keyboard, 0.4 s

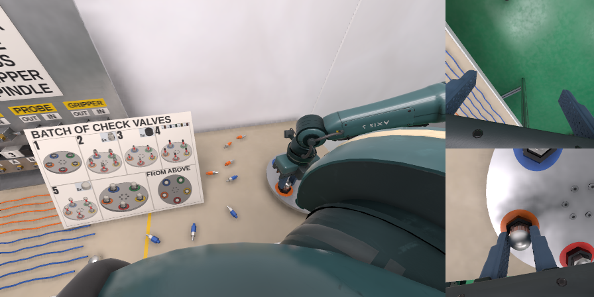R 203 455 306, 0 100 0, 95 0 31, 27. L -467 267 -149, 0 100 0, -51 0 -86, 110. Base. Head -34 45. Camera 532, 0 70 71, 100 0 0

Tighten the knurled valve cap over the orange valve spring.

R> e2 x6
